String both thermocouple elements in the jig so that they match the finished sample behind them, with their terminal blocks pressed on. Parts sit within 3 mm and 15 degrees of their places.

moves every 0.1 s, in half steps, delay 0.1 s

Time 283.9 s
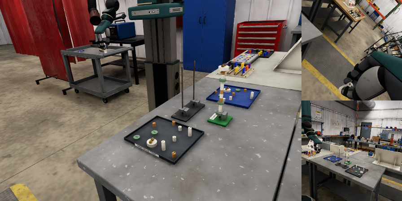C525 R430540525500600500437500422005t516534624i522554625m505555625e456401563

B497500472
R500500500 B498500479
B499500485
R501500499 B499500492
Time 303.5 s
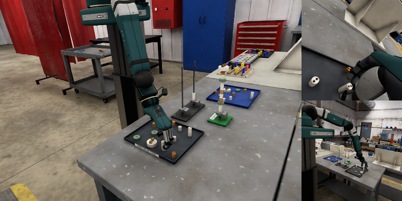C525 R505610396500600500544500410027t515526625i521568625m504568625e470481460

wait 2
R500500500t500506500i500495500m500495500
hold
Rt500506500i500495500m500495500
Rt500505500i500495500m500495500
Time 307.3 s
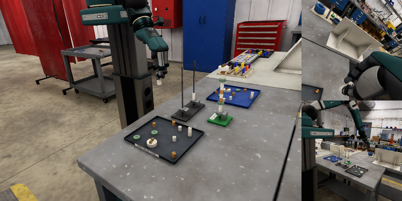C525 R504543396500600499543500410006t515536625i521556625m504558626e465421470

R500492500
hold
hold
B498500500
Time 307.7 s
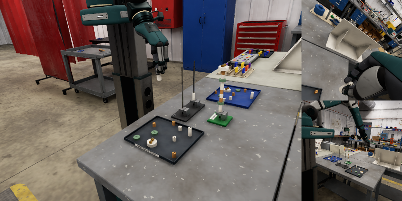C525 R504542396500600500543500410006t515536625i521556625m504558626e465420470

B493500500
B486500500
B477500500
B469500500
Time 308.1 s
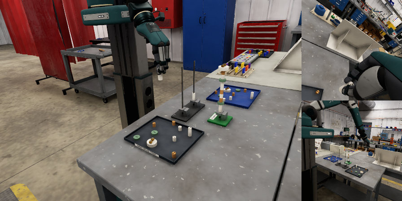C525 R507542399500600500543500410006t515536625i521556625m504558626e468420475

Rt501506498m500496498 B462500501
B456500501
B450500501
B444500501
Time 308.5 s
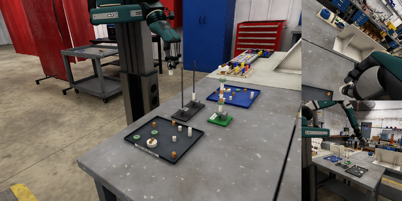C525 R518542413500600500544500410006t515536625i521556625m504557626e480420490

B440500501
B436500501
B432500501
B430500501
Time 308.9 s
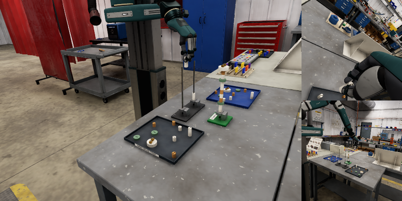C525 R535542434500600500544500410006t515536625i521556625m504557626e497420511

B429500501
B428500501
B429500502
B430500502
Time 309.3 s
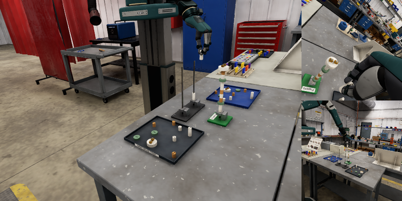C525 R554542459500600500544500410006t515536625i521556625m504557625e517420536

B433500501
B435500501
B440500501
B445500501
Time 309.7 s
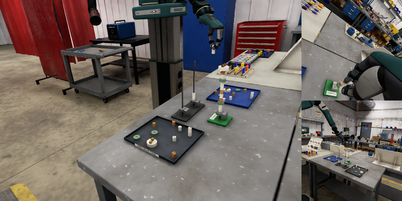C525 R573542482500600500544500410006t515536625i521556625m504557625e534420558

B450500501
B455500501
B462500500
B470500500
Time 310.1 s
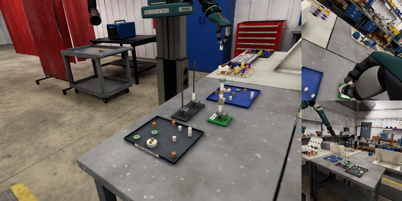C525 R586542499500600500545500411006t515536625i521556625m504557625e547420574

B477500500
B485500500
B493500500
hold
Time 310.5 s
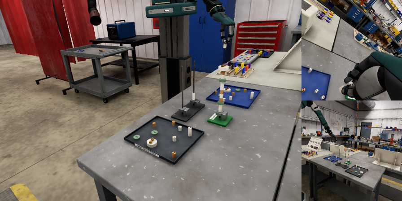C525 R592542506500600500545500411006t515536625i521556625m504557625e551420579

hold
hold
hold
R489500489500502500500
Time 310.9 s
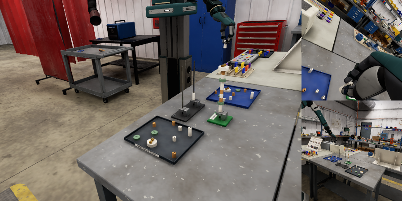C525 R592542506500600500545500411006t515536625i521556625m504557625e551420579

R475500474500506500500
R459502461500508500500
R450500451497510500500
R442500444497512500500
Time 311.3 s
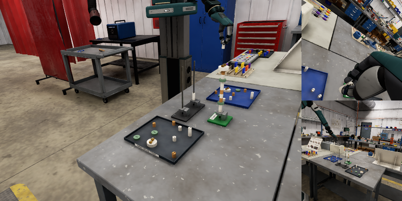C525 R585542500499600500540500409006t515536625i521556625m504557625e547422576

R437500439497514500500
R435500437499514501500
R434502439499512501500
R433500440497512500500
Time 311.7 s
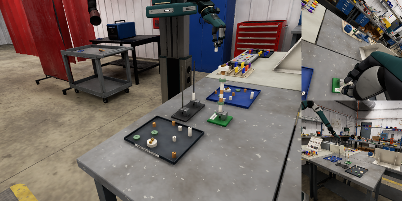C525 R572542486499600499531499405006t516536625i521556625m504557625e541427571

R430500443497512500500
R426500447497512500500
R423502453499512501500
R421500454499512501500
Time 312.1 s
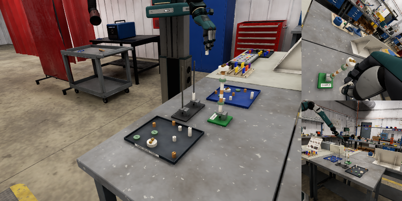C525 R557543475499600497522498403006t516536625i521556625m504557625e534432567

R421500454497512500500
R423500455497512500500t499507498
R425502456497512500500
R432504460499510501500
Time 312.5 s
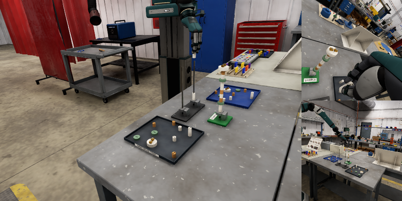C525 R541543465498600496513497401006t515536625i521556625m504557626e526438564

R444508468499508501500
R466516483
R487520496
R497514500t500508498
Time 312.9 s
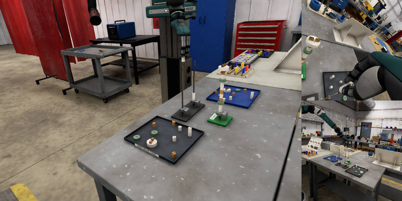C525 R532546459498600496509497400006t515536625i521556625m504558626e523444562

hold
Ri499496499
hold
hold
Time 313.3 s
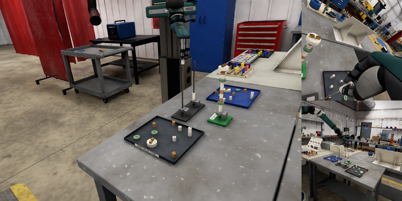C525 R531547459497600496509496400005t515536625i521556626m504558626e523444562

hold
Rt500506498i500498499
R500498503
hold
R501500501i500497499
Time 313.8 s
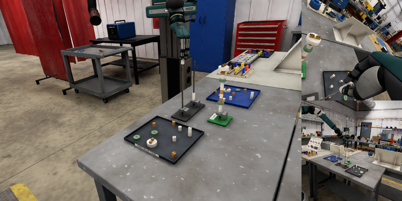C525 R531547459497600496509496400006t515536625i521557625m504558626e523444562

hold
R500500500
R499502499
R496506499499502499500
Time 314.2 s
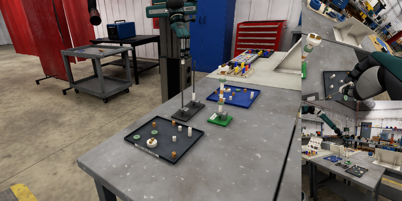C525 R532547459497600496509496400006t515536625i521556625m504558626e523444562

R496510499500504497500
R496510499500504497500
R496508499
hold
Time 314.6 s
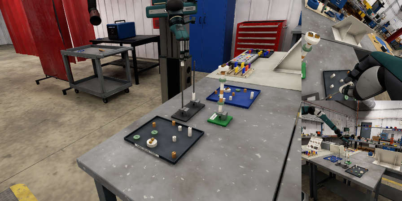C525 R531549459499600496506496400006t515536625i521556625m504558626e523446561

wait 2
R500500500
hold
R500502500
R500504500
R500506500
